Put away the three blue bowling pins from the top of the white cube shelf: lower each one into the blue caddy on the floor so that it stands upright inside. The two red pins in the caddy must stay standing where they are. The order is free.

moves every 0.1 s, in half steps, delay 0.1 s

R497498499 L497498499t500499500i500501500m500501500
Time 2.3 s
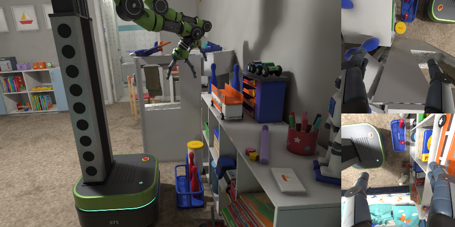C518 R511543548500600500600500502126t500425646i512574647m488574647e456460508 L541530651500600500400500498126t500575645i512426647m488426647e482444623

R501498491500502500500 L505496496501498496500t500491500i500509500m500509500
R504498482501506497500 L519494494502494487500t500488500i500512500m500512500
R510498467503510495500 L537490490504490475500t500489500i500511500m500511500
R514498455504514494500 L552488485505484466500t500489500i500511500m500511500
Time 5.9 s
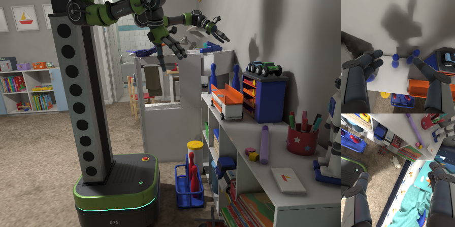C518 R499517468539590482550463422126t500425646i512574647m488574647e408464501 L585499614576565506507500400064t500541646i512460646m488460646e457460610

hold
hold
hold
R497498499
L496496499
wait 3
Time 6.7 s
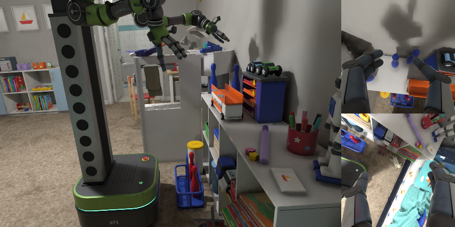C518 R499517468538590481550463422126t500425646i512574647m488574647e408464502 L585499614576564506507500400064t500541646i512460646m488460646e457461610

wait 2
R498502501
R497504499
R497508499e500510500 Le503508501
R497510499e500514500
R498514501e500520500 Le503518501
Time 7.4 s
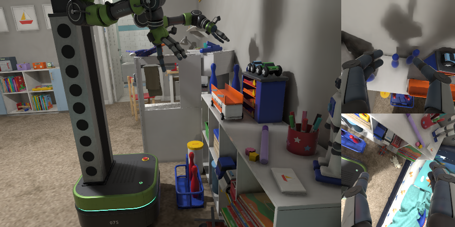C518 R499518468538590481550463422126t500425646i512574647m488574647e408464502 L585499614576564506507500400064t500541646i512460646m488460646e457461610

R498516501e502520499 L498496501e503520501
R498520501e502522499 Le503522501
R498524501e502526499 Le503524501
R497528499e502528499 Le503528501
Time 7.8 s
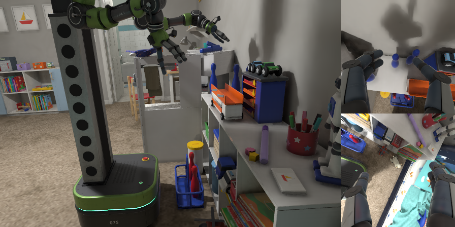C518 R499521468538590481550463422126t500425646i512574647m488574647e408467502 L585499614576565506507500400064t500541646i512460646m488460646e457464610

R497530499e502532499 Le504530501
R497534499e502534499 Le504532501
R498536501e502538499 Le504536501
R498538501e502540499 Le505538503
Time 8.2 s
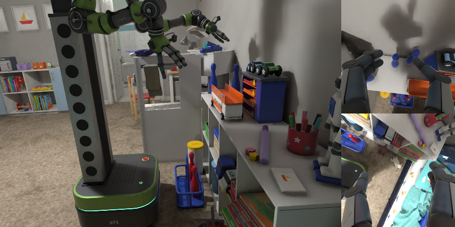C518 R499526468538590481550463422126t500425646i512574647m488574647e408472502 L585499614576565506507500400064t500541646i512460646m488460646e457469610

R498540501e502544499 Le507540502
R499544498e502546499 Le507542502
R499546498e502548499 Le510544503
R499548498e502550499 L497498499e510546503
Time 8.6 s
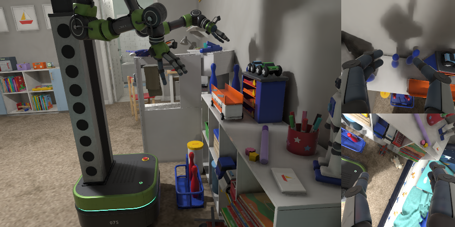C518 R499533468538590481550463422126t500425646i512574647m488574647e408478502 L585499614576565506507500400064t500541646i512460646m488460646e457475610

R498550501e500552500 Le511548502
R498552501e500554500 Le514550504
R498556501e500556500 Le514550504
R498556501e500556500 Le516550505
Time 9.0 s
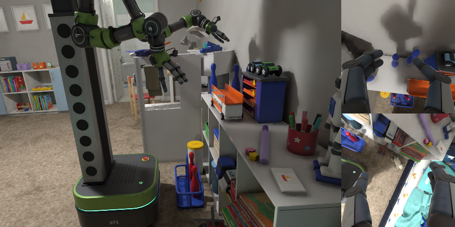C518 R499541468539590481550463422126t500425646i512574647m488574647e408486502 L585499614576565506507500400064t500541646i512460646m488460646e459482610

R498558501e502556499 Le516550505
R497560499e500556500 Le518548504
R497562499e502556499 Le518548504
R497562499e502556499 Le521548506
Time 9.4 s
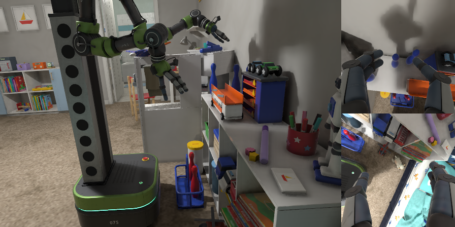C518 R499550468538590481550463422126t500425646i512574647m488574647e408495502 L585499614576564506507500400064t500541646i512460646m488460646e461490611

R498562501e502558499 Le521548506
R498562501e502558499 Le523548505
R498560501e502558499 Le523546507
R500556500e502558499 Le525546506
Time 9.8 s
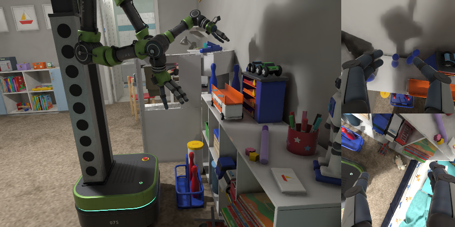C518 R499560468538590481550463422126t500425646i512574647m488574647e408504502 L585499614576565506507500400064t500541646i512460646m488460646e464498611

R499556498e502558499 Le525544506
R499554498e502558499 Le525544506
R497556499e500558500 Le528542507
R498556501e500558500 Le528542507
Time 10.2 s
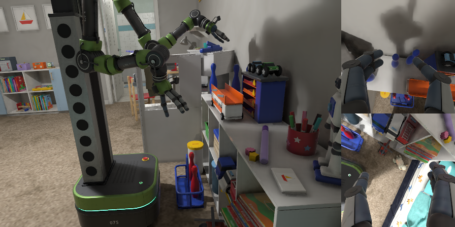C518 R499569468538590481550463422126t500425646i512574647m488574647e408513502 L585499614576565506507500400064t500541646i512460646m488460646e467505612

R498558501e500558500 Le528542507
R498558501e500558500 Le530540507
R498558501e502558499 Le530540507
R498556501e502558499 Le530538509
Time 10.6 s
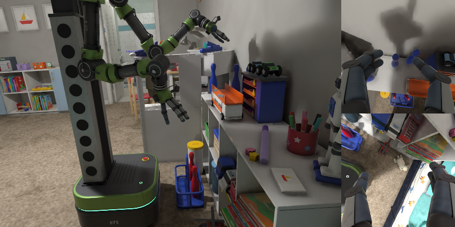C518 R499579468539590481550463422126t500425646i512574647m488574647e408522502 L585499614576565506507500400064t500541646i512460646m488460646e472512613

R499556498e502558499 Le530538509
R499556498e502558499 Le530536509
R499554498e502558499 Le532534508
R498554501e500558500 Le532534508
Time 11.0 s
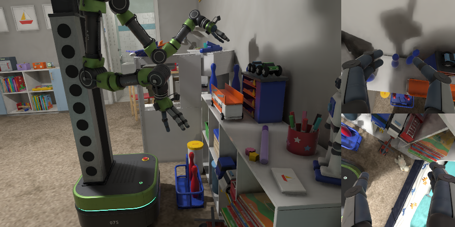C518 R499588468538590481550463422126t500425646i512574647m488574647e408531502 L585499614576565506507500400064t500541646i512460646m488460646e476518614

R498554501e500558500 Le532534508
R498554501e500558500 Le532532508
R498554501e502558499 Le532532508
R500552500e502558499 Le532530508
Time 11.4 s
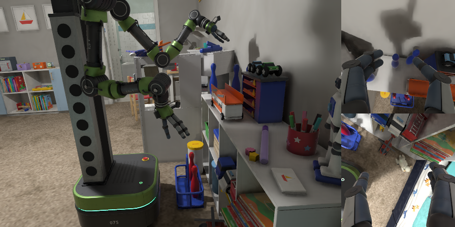C518 R499596468538590481550463422126t500425646i512574647m488574647e408540502 L585499614576565506507500400064t500541646i512460646m488460646e481524615

R500548500e502558499 Le532530508
R499546498e502556499 Le532528508
R497544499e502550499 Le528524507
R497542499e500546500 Le525520506
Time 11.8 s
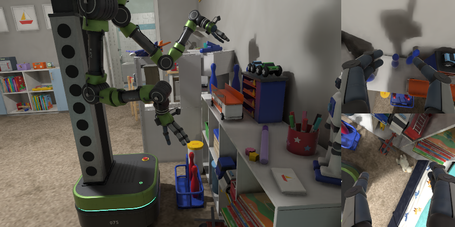C518 R499604468538590481550463422126t500425646i512574647m488574647e408549502 L585499614576564506507500400064t500541646i512460646m488460646e486528616

R498538501e500540500 Le523518505
R500536500e502538499 Le521516506
R500532500e502534499 Le518514504
R500530500e502530499 Le516514505
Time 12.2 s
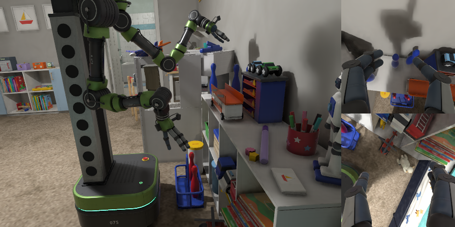C518 R499610468539590481550463422126t500425646i512574647m488574647e408556502 L585499614576564506507500400064t500541646i512460646m488460646e490531617

R498528501e500528500 Le514512504
R497524499e500524500 L497502499e512510504
R497522499e500522500 Le511510502
R499518498e502518499
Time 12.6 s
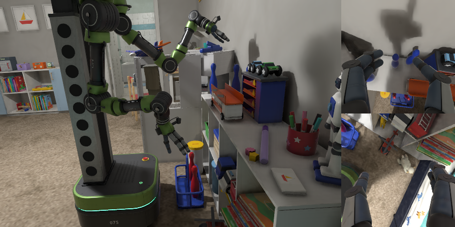C518 R499615468539590481550463422126t500425646i512574647m488574647e408561502 L585499614576564506507500400064t500541646i512460646m488460646e493533618

R500514500e502514499
R500510500e502510499
Re500508500
R498504501
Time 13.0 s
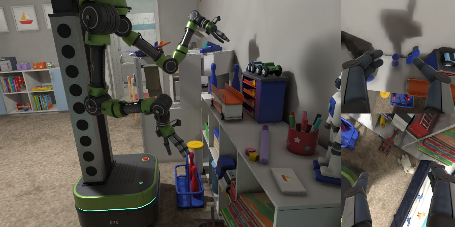C518 R499617468538590481550463422126t500425646i512574647m488574647e408563502 L585499614576565506507500400064t500541646i512460646m488460646e494534618

hold
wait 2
R499504498 L498500501
R499512498e502512499 L498510501e501512502
R499526498e502526499 L498524501e501526502
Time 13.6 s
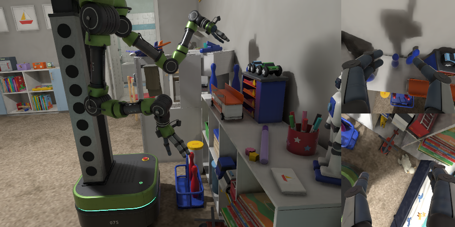C518 R499617468538590481550463422126t500425646i512574647m488574647e408564502 L585499614576565506507500400064t500541646i512460646m488460646e494535618

R500542500e500542500 L500542500e500542500
R500556500e500552500 L499556498e497554499
R500566500e500556500 L499566498e493562498
R498564501e500556500 L497564499e496562499
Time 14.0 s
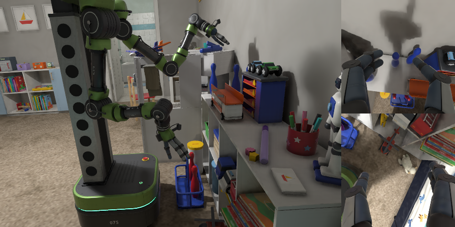C518 R499623468538590481550463422126t500425646i512574647m488574647e408569502 L585505614576565506507500400064t500541646i512460646m488460646e494540618

R498560501e500556500 L497560499e496560499
R498554501e500556500 L498554501e501556502
R498554501e500556500 L498554501e501556502
R500554500e502558499 L498554501e501556502
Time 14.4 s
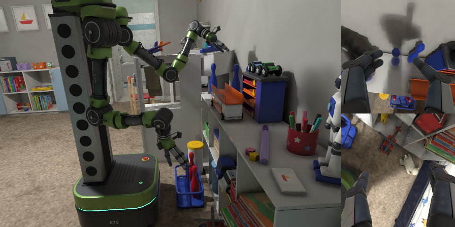C518 R499633468539590481550463422126t500425646i512574647m488574647e408577502 L585515614576564506507500400064t500541646i512460646m488460646e493550618

R499558498e502558499 L497556499e500558500
R499558498e502558499 L497556499e500558500
R497558499e500558500 L497556499e500558500
R498556501e500558500 L497554499e500556500
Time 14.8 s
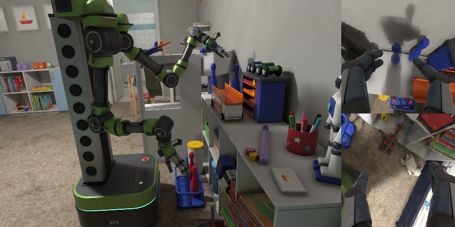C518 R499642468538590481550463422126t500425646i512574647m488574647e408587502 L585524614576564506507500400064t500541646i512460646m488460646e493559618

R498554501e500558500 L498554501e501556502
R500554500e502558499 L498552501e503556501
R500548500e502558499 L498548501e505552503
R500536500e502550499 L497536499e507542502
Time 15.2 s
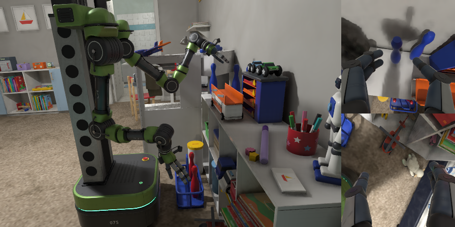C518 R498651468538590481550463422126t500425646i512574647m488574647e408596502 L585533614576564506507500400064t500541646i512460646m488460646e493568618

hold
hold
hold
hold
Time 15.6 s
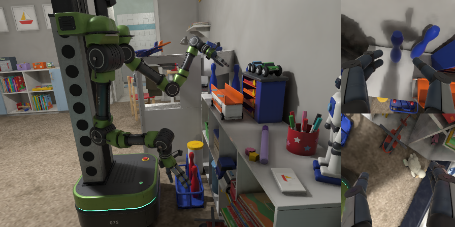C518 R499655468538590481550463422126t500425646i512574647m488574647e408602502 L585537614576565506507500400064t500541646i512460646m488460646e494573618

L516514505
L535530511
L560548515
L573560515499502498500
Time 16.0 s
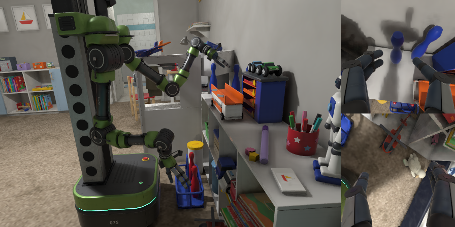C518 R499655468538590481550463422126t500425646i512574647m488574647e408602502 L588540615576565506507500400064t500541646i512460646m488460646e494573618

L575562515
L569558510
L553546507
L539534504
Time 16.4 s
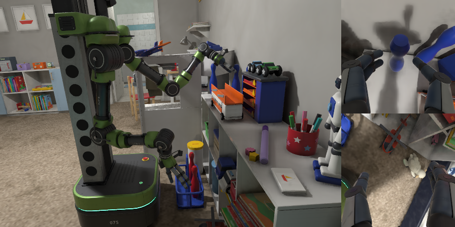C518 R499655468538590481550463422126t500425646i512574647m488574647e408602501 L600549617576564505506500400064t500541646i512460646m488460646e494573618

L524520502
hold
hold
hold
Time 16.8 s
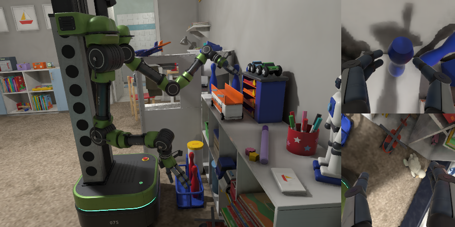C518 R499655468538590481550463422126t500425646i512574647m488574647e408602502 L604553617577564505506500400064t500541646i512460646m488460646e495572618

hold
Lt500496500i500504500m500504500
Lt500488500i500512500m500512500
Lt500488500i500512500m500512500
Lt500488500i500512500m500512500
Lt500487500i500512500m500512500
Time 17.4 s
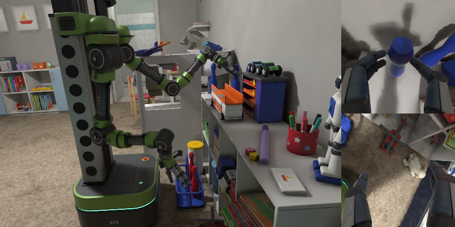C518 R499655468538590481550463422126t500425646i512574647m488574647e408602502 L604553617577564505506500400047t500532646i512468647m488468647e495572618

Lt500497499i500501500m500501500
Lt500492498i500506499m500506499
Lt500496500i500505500m500505500
L497498499500498500500i500505500m500505500
